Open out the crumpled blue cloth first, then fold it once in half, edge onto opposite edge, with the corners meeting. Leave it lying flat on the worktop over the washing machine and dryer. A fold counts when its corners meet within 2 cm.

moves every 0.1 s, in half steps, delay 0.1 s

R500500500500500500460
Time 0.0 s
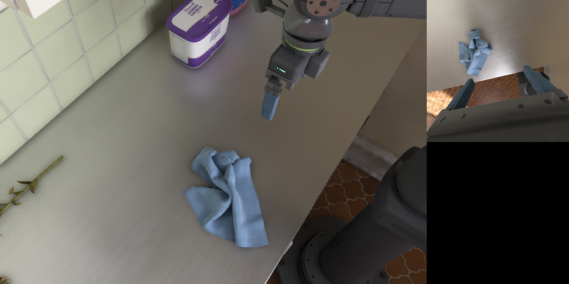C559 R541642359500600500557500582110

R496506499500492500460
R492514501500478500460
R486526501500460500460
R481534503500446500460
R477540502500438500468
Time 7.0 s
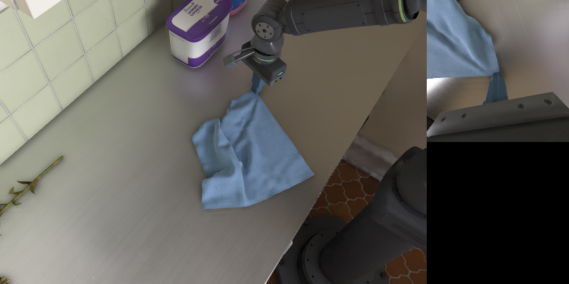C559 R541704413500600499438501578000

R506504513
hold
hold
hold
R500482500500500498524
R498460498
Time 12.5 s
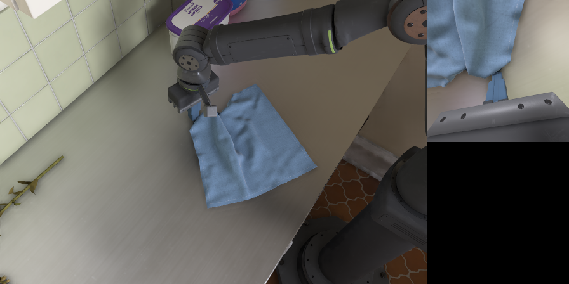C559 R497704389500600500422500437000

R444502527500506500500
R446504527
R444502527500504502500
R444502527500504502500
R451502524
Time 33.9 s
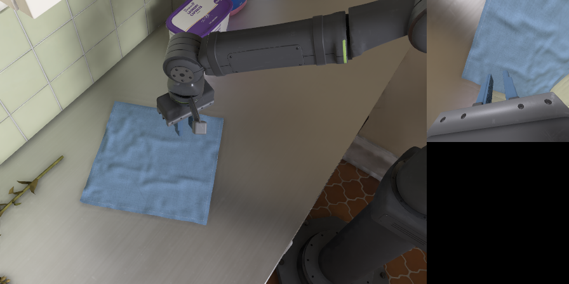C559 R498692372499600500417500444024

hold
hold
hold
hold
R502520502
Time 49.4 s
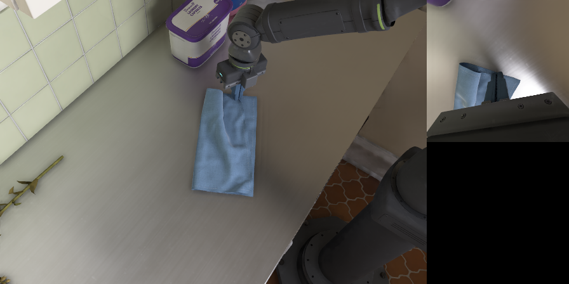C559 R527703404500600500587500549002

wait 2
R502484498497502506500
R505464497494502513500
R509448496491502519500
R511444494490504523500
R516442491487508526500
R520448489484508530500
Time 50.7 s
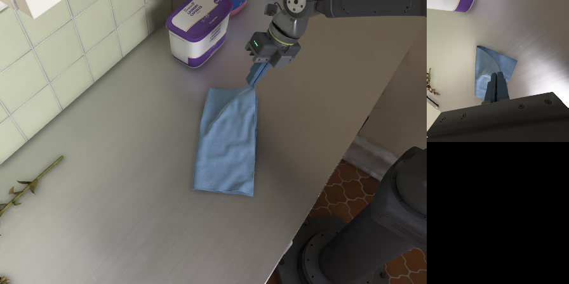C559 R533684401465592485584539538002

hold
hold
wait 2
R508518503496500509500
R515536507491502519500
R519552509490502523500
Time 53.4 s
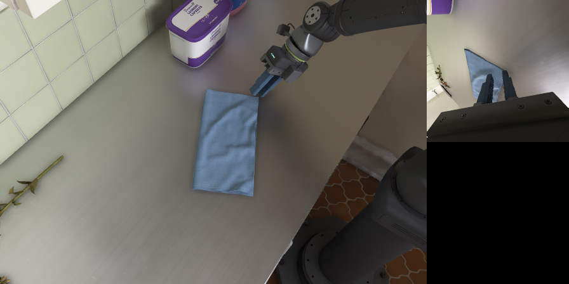C559 R540697404448582477575557533022

R517456507508500479500
R515456505514500468500
R511462504514500468500
R506480503507500481500
R502496502
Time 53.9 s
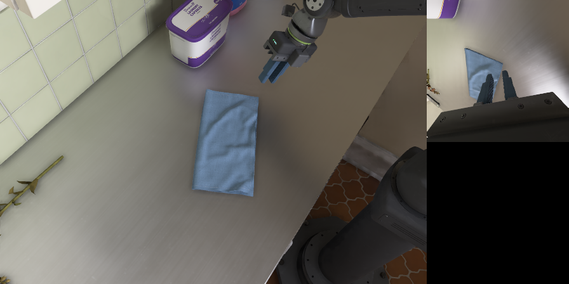C559 R544687406465592485585538537022

hold
hold
R497496485504488499540
R493490468509474496540
R491484450512460492540
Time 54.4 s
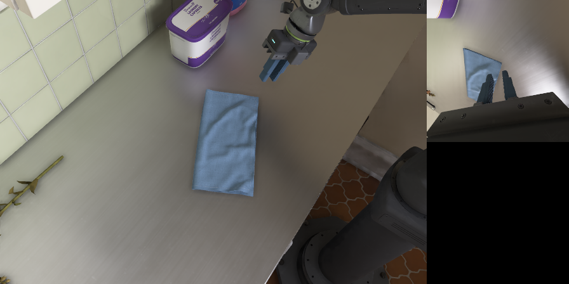C559 R543686404469594485584534543022

R491482439514450488540
R488478433517442487540
R488476433517442487540
R486476430517440487540
R488476433516442489532
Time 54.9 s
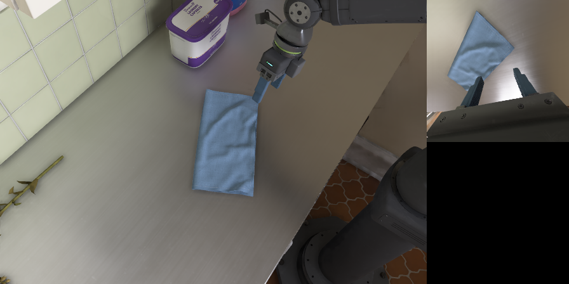C559 R541680388486598488556518581089

R488476433516442489500
R487478439516446489500
R487482447512454490500
R493486462509466494500
R498492479505482497500
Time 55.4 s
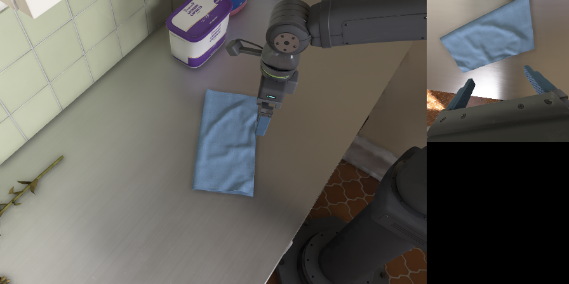C559 R538675372498600499513501599110

hold
R498500500
hold
hold
hold
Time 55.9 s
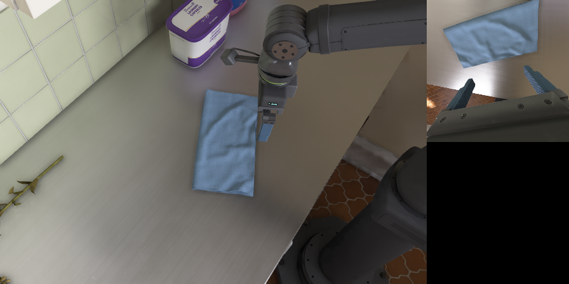C559 R537674370499600500508500600110

hold
hold
hold
hold
hold
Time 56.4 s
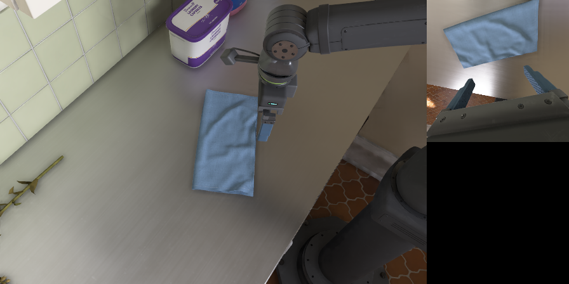C559 R537674370499600500508500600110

hold
hold
hold
hold
hold
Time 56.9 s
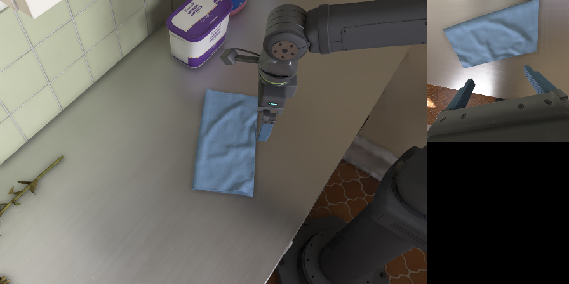C559 R537674370499600500508500600110

done
